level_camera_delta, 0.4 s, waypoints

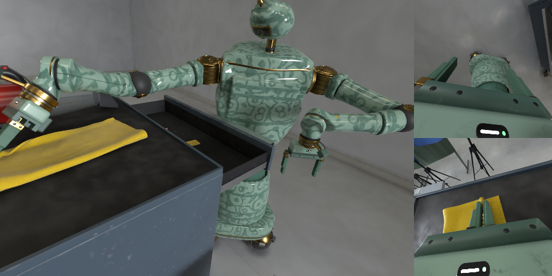R -416 254 378, -41 63 -66, -75 18 64, 4. L 390 467 690, 0 100 0, -100 0 6, 110. Camera 1241, 3 45 89, 100 -8 0

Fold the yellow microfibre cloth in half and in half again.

R500500500500500500536 L500500500
